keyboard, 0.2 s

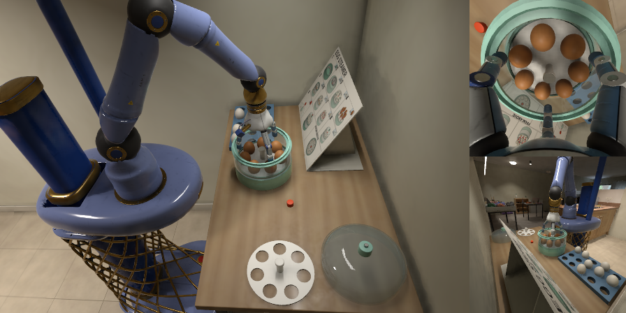R 2 655 762, 2 100 -1, -32 1 95, 137, tips 0 -76 147, 67 39 147, -66 39 147. Base. Camera 780, -9 67 74, 99 13 0

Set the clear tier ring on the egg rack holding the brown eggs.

> a1 f1 w1 q1 z5
